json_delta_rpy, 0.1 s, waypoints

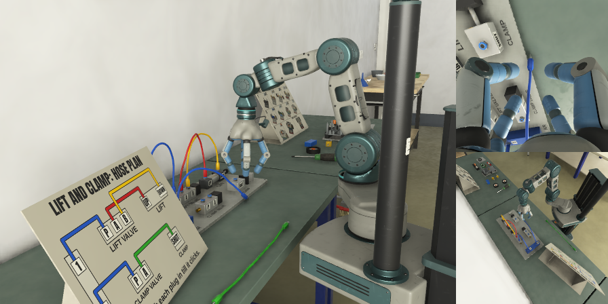R 507 34 115, -1 7 -100, -78 63 5, 56, tips 0 -38 158, 38 0 158, 0 37 158, -37 0 158. Base. Camera -464 916 521, 74 -62 -26, -65 -76 -3

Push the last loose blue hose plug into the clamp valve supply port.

{"arm": {"position": {"x": -0.3, "y": 0.3, "z": -0.2}, "rotation": {"roll": -0.1, "pitch": -0.3, "yaw": -0.9}, "thumb": {"thumb_x": 0.0, "thumb_y": -0.5, "thumb_z": -0.1}, "index": {"index_x": 0.0, "index_y": 0.0, "index_z": -0.1}, "middle": {"middle_x": 0.0, "middle_y": -0.8, "middle_z": 0.1}, "ring": {"ring_x": 0.3, "ring_y": 0.0, "ring_z": -0.4}}, "base": {"forward": -0.5, "left": 0.0, "turn_left": 0.0}}
